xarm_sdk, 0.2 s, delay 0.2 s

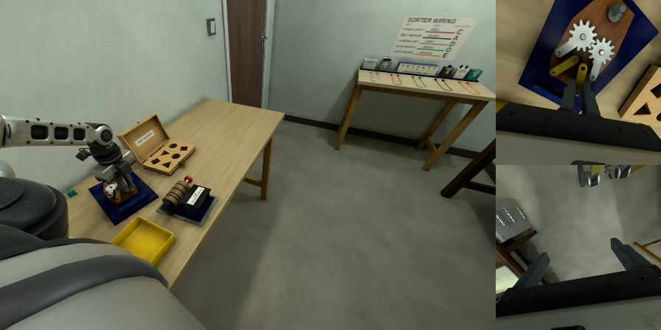R 302 -295 466, 0 0 -100, 0 100 0, 110. L 240 637 48, 0 0 -100, 96 29 0, 12. Base. Head 34 42. Camera 109 47 539, 62 42 -66, 57 -82 0
right.set_servo_cartesian([302.0, -295.4, 466.2, 180.0, 0.0, 180.0])
right.set_gripper_position(850)
left.set_servo_cartesian([240.0, 636.6, 48.2, -179.9, 0.1, 106.6])
left.set_gripper_position(92)
base.move(0.0, 0.0, 0.0)
head.move(34.4, 41.6)

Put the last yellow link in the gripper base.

left.set_servo_cartesian([240.6, 635.8, 45.9, -180.0, 0.1, 106.6])
left.set_gripper_position(0)
head.move(34.4, 41.5)
